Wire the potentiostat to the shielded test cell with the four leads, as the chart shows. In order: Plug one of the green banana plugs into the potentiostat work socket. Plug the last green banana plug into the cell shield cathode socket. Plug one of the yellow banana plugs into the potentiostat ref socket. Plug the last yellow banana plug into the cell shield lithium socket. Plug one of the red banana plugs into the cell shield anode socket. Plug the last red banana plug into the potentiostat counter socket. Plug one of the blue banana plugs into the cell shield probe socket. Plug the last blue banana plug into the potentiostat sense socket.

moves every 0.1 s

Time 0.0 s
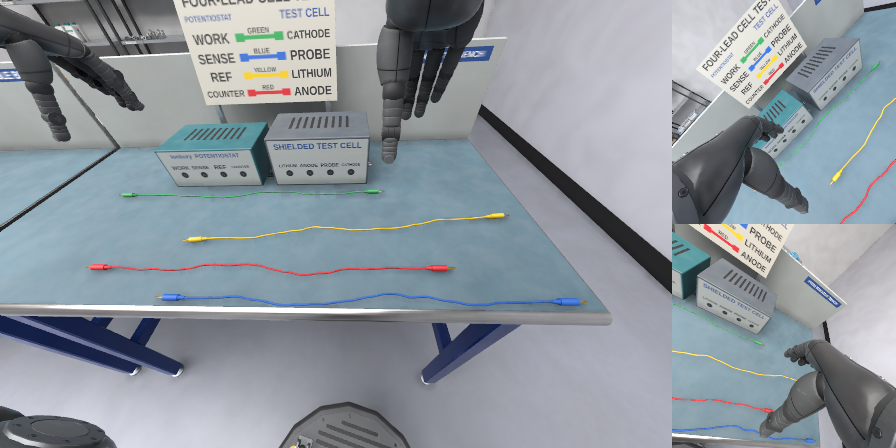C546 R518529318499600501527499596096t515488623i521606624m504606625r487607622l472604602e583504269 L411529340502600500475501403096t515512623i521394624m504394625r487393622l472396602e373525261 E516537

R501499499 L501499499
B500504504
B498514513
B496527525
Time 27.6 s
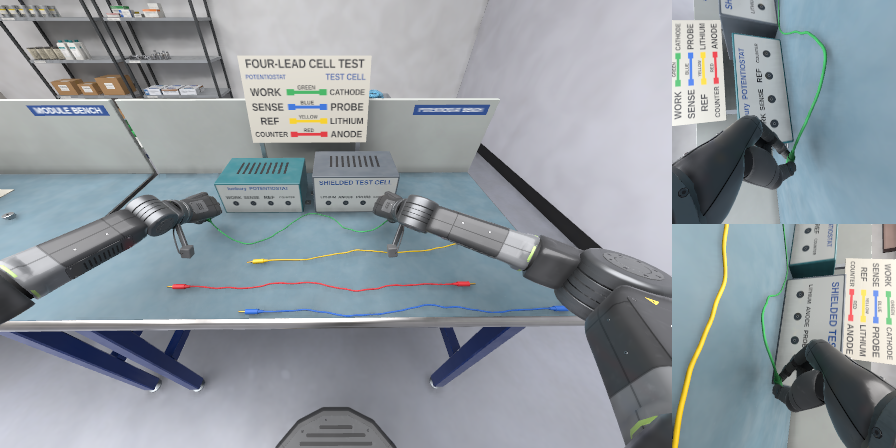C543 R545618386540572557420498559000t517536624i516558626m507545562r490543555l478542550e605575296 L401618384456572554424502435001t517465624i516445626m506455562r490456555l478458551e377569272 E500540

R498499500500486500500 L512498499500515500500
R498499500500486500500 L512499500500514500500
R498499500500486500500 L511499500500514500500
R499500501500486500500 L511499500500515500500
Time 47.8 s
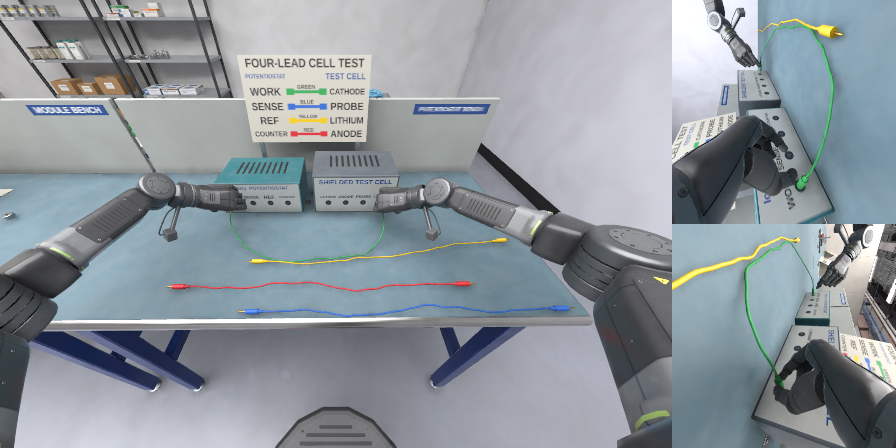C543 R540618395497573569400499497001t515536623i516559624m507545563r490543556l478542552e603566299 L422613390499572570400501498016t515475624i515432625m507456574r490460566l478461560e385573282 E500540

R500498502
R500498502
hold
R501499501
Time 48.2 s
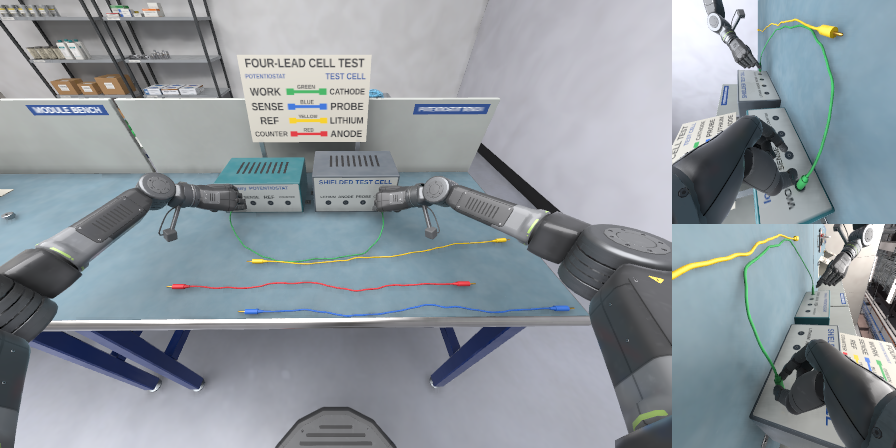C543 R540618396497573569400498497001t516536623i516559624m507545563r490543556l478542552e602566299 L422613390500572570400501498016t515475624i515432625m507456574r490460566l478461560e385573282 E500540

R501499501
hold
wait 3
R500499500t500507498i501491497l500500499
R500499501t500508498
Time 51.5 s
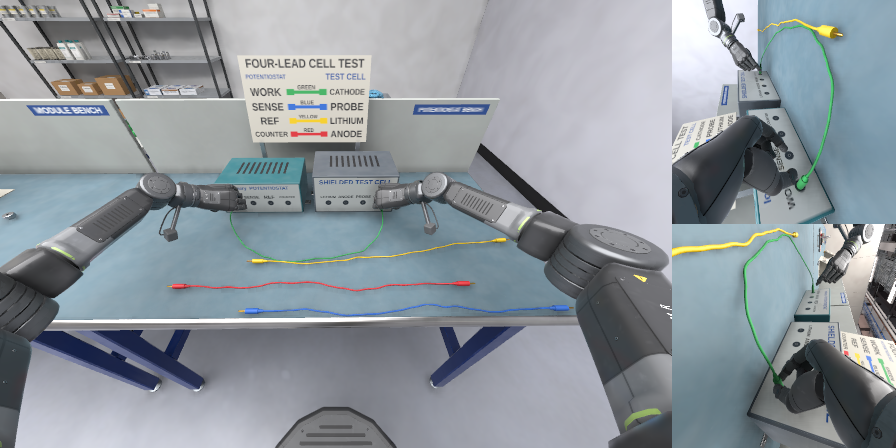C543 R540618399497573568400498497000t517537623i517557624m507545563r490543556l478542551e599568302 L422613390499572570400501498016t515475624i515432625m507456574r490460566l478461560e386573283 E500540

R501499504
hold
R501500505
R501500505
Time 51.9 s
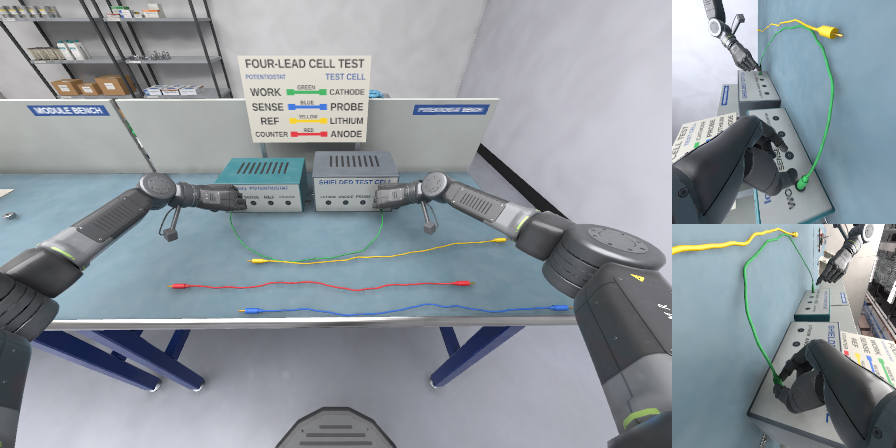C543 R540618400497573568400498497000t517537623i516557624m507545563r490543556l478542551e598568302 L422613390499572570400501498016t515475624i515432625m507456574r490460566l478461560e386573283 E500540

R501500506
hold
hold
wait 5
R502499506
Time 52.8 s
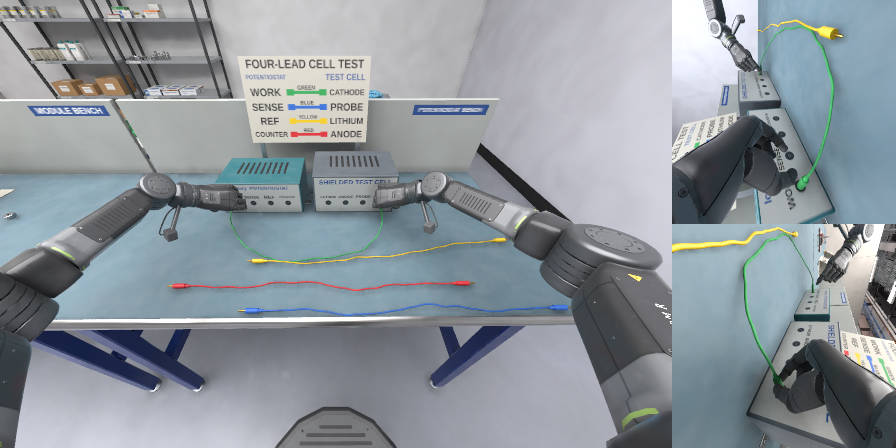C543 R539618400497573568400498497000t517537623i516557624m507545563r490543556l478542551e598568303 L422612390499572570400501498016t515475624i515432625m507456574r490460566l478461560e386573284 E500540

hold
R502499505
R502499503
R502498503
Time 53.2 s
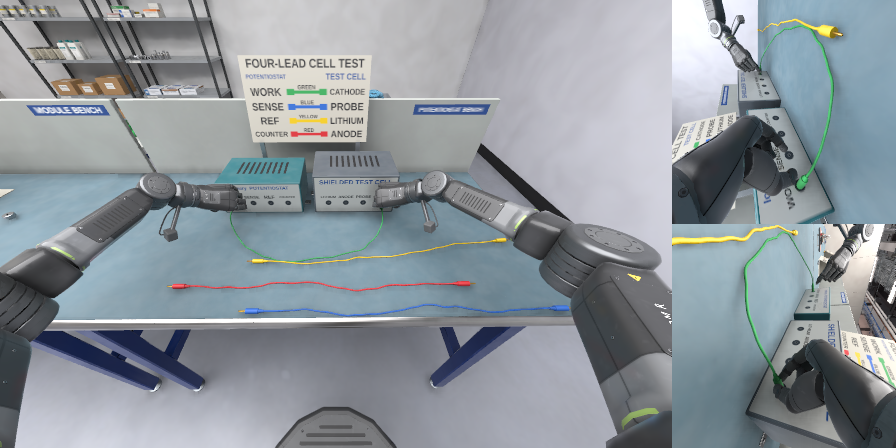C543 R540617401497573568400498497000t517537623i516557624m507545563r490543556l478542551e598568302 L422613390500572570400501498016t515475624i515432625m507456574r490460566l478461560e386573283 E500540

hold
R502499504
R502499505
hold
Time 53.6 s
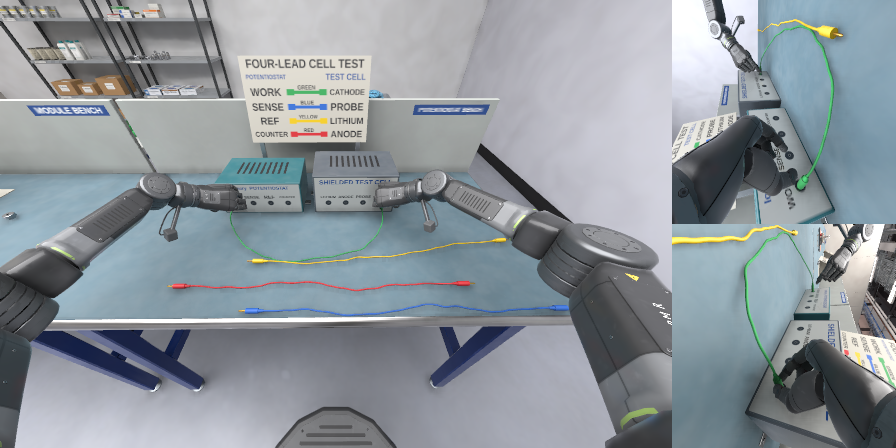C543 R540617401497574568400498497000t517537623i516557624m507545563r490543556l478542551e597568303 L422613390499572570400501498016t515475624i515432625m507456574r490460566l478461560e386573283 E500540

hold
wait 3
R502499502t499526488i505474487
R501499501t498523490i504476489
R501500499t498521491i504478490
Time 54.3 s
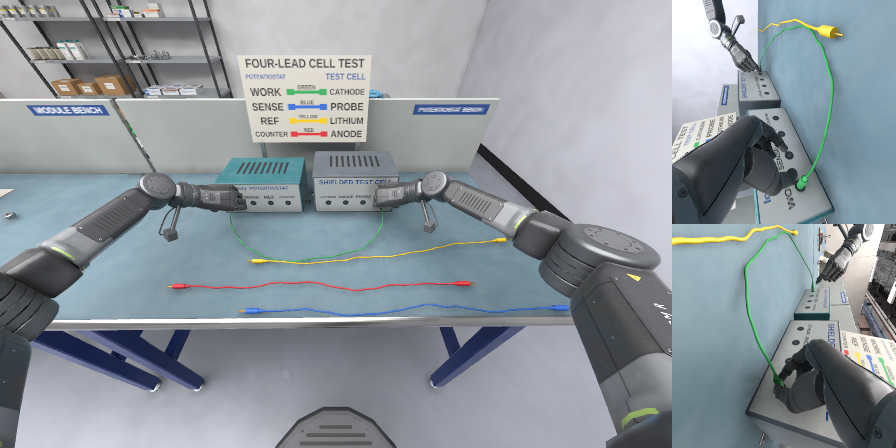C543 R540617401497573568400498497000t516537623i517557624m507545563r490543556l478542551e598568302 L422613390499572570400501498016t515475624i515432625m507456574r490460566l478461560e386573283 E500540

R500500498t497520492i503479491
Rt498519492i503480491
Rt499518493i502481492
Rt506516494
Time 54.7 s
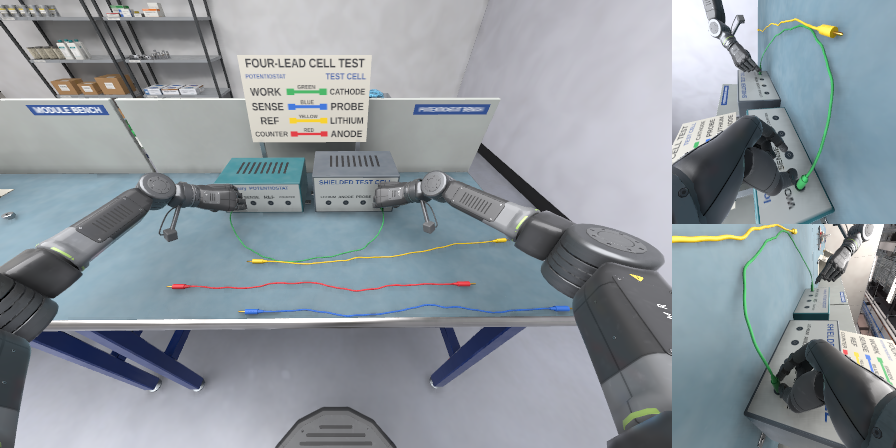C543 R539617400497573569400498497000t510542621i522555624m507545563r490543556l478542551e598568302 L422613390500572570400501498016t515475624i515432625m507456574r490460566l478461560e386573282 E500540

hold
Rt507515495
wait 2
R502503497i497483493
hold
R501499499500500500500
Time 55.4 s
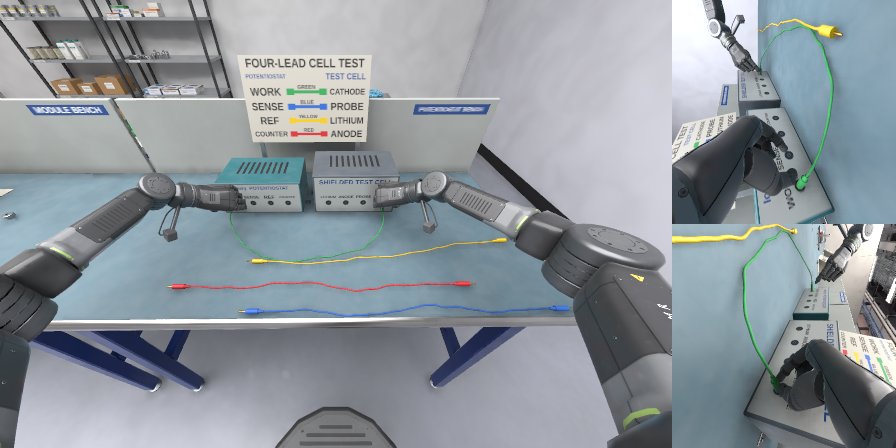C543 R539617400497573569400498497000t510542622i518554624m507545563r490543556l478542551e598568301 L422613390500572570400501498016t515475624i515432625m507456574r490460566l478461560e386573282 E500540

Rt507516494
Rt506514495i502488495
Rt505506498i501493497m500500501l501500501
Rt505502500i500497499m500499502r500499501
Rt504499501i499499500m500499503r500499502l501499502
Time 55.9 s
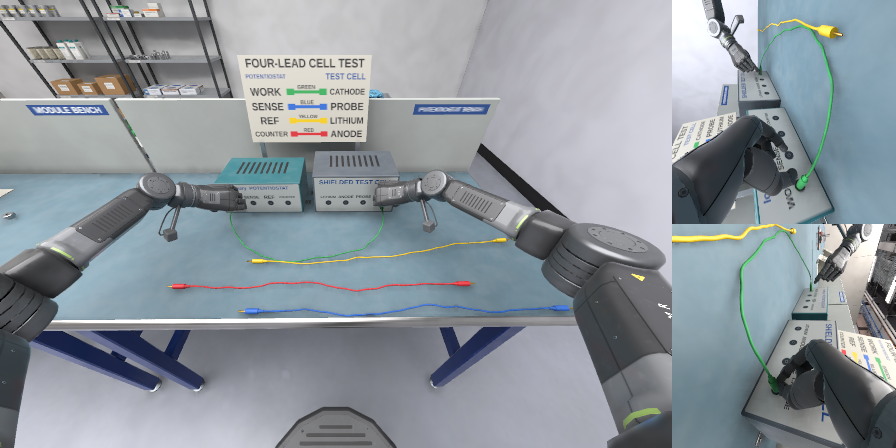C543 R539616401497572569400498498000t511543622i518552624m507545564r490543557l478542551e598567302 L422613390500572570400501498016t515475624i515432625m507456574r490460566l478461560e386573283 E500540

Rt504492502i499507501m500499505r499500503l501498503
Rt503486502i497513501r500499504l500499504
Rt503485501i498514501m500498505r500498507l500499506
R501500499t502487501m500498504l500499505
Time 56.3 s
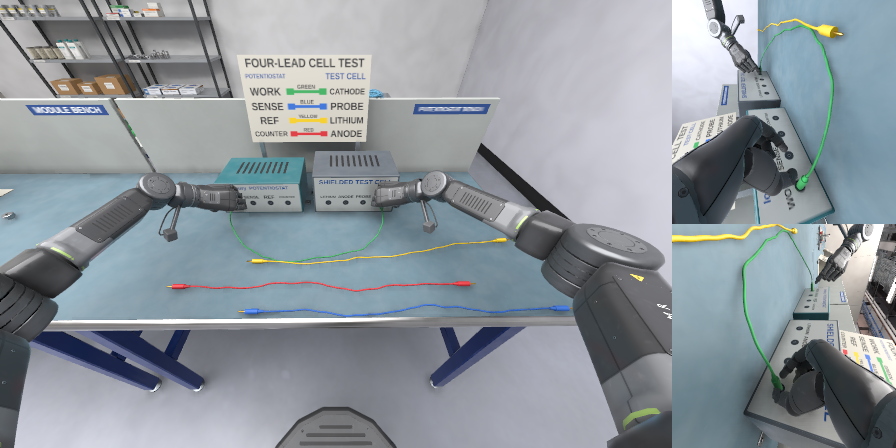C543 R539617400497573569400498497010t515529624i515566625m507543570r490541563l478540557e598568301 L422613390500572570400501498016t515475624i515432625m507456574r490460566l478461560e386573282 E500540

Rt501494500m500499504r500498503
Rt500499500r500500502
Rr500500501
Rm499501501
Ri500499500
Rm500501501
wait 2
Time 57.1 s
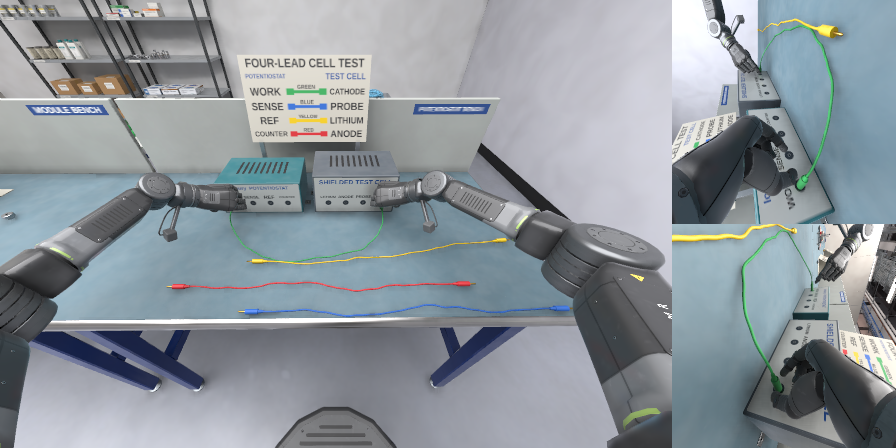C543 R539617400497573569400498498014t515526624i515567625m506543574r490540566l478539559e598568301 L422613390499572570400501498016t515475624i515432625m507456574r490460566l478461560e385573282 E500540

R501487493 L505497493500495500500t500497500i500503500
R502477487499500500500 L509496488500489500500t501492499i501509498m500500499r500500499l501500499
R503479485500505500500 L510495485500487500500t500499500i500502500m499500500r500500501
R504490485500510500500 L511495485500487500500t500494499i500506499r500500499
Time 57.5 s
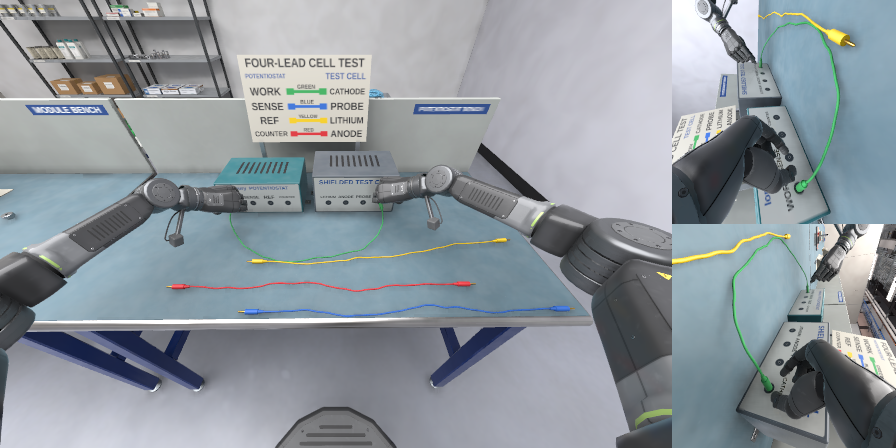C543 R540610397499573569400499500014t515526624i515567625m507543574r490540566l478539559e603562299 L424612386491572569401501485009t516470624i516437624m506456574r490460566l479461559e381571278 E500540

R509495486500512500500 L510496486500487500500t501484495i502515495m500500497r500500498l500499498
R514496487500513500500e511470493 L510497487500487500500t500501501i500498501m501500500r500500501l500500501
R520496487500513500500 L510496487500486500500i499492502m500500501r500500501l500500501
R524496487500513500500 L511496487500486500500
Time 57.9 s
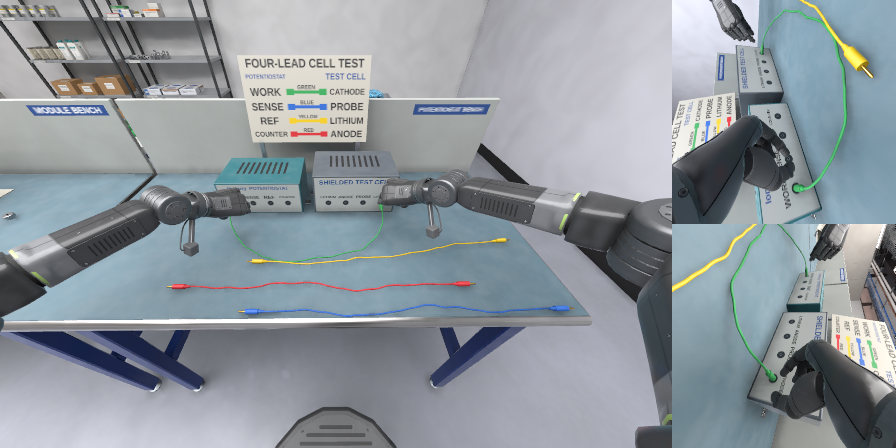C543 R546609392512572568402499518014t515526624i515567625m507543574r490540566l478539559e608551296 L428611381477572566406501467005t516468624i516438625m507456574r490460566l479461559e379567275 E500540

R529498487499514500500 L510497487500487500500
R531499488500514500500 L509499487500487500500
R534499488500514500500 L509498487500486500500t500501500
R536499488500514500500 L510498487500486499500
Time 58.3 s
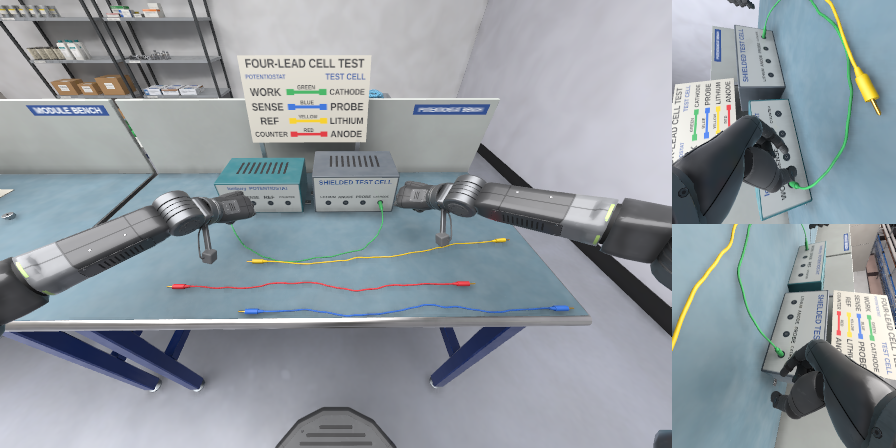C543 R559609387525573564407499537014t515526624i515567625m507543574r490540566l478539559e616550289 L431611375465572560414501449011t515472625i515435625m506456574r490460566l479461560e379569275 E500540

R536498489500514500500 L509498488501487500500
R535498489500514500500 L509499488500487500500
R535498490501514500500 L509498487500486500500
R534499490501514499500 L509499487500486500500
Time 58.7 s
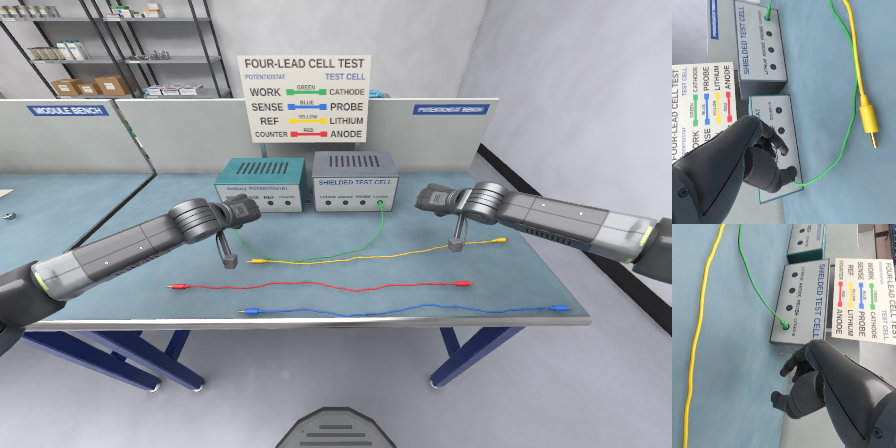C543 R575608382537572558417498555014t515526624i515567625m507543574r490540566l478539559e623554282 L435610370455572553425502433011t515472625i515435625m506456574r490460566l479461560e381573277 E500540

R531499491500514499500 L509500487500487500500e510505511
R529498493500514500500 L509500487500487500500e510504512
R528500493500513500500e506499491 L509501488500487500500
R528502492500513500500 L509502488500486500500
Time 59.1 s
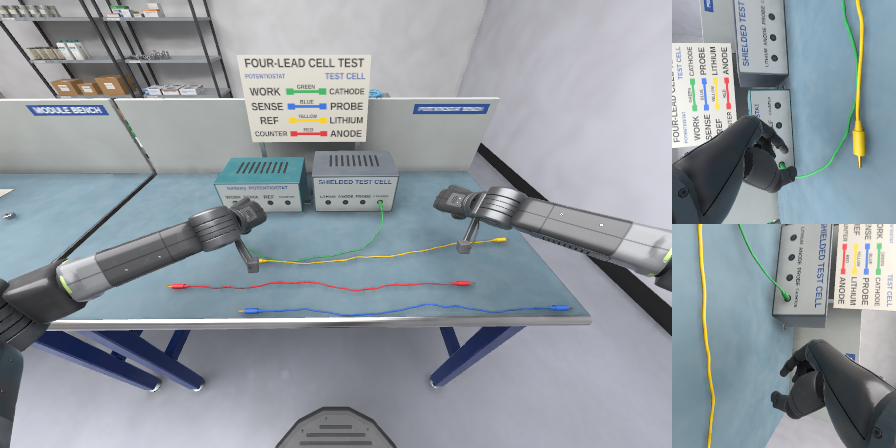C543 R588608379548572550429499571014t515526624i515567625m507543574r490540566l478539559e626555277 L438611365446572543440502420011t515472625i515435625m506456574r490460566l479461560e385575281 E500540

R528504493500514499500 L509503488500486501500
R527507493500514499500 L508506488500487501500
R526507493500514500500 L508507489500487500500
R526508492500514500500 L508507489500487500500
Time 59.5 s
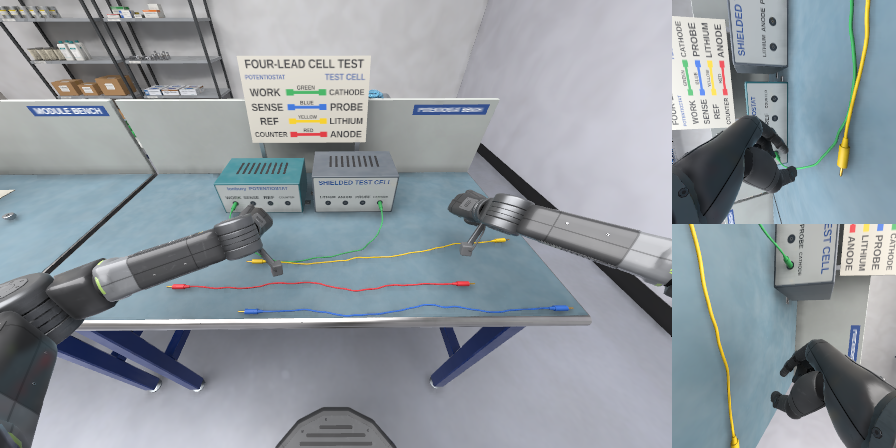C543 R600612376557572539445499584014t515526624i515567625m507543574r490540566l478539559e627557274 L441613360438572532456502410011t515472625i515435625m506456574r490460566l479461560e391579287 E500540

R526509492500514499500 L508508489500487500500
R526509493500513499500 L508509488500487500500
R526511494500513500500 L508510488500486500500
R526512494500514500500 L508510489500486501500
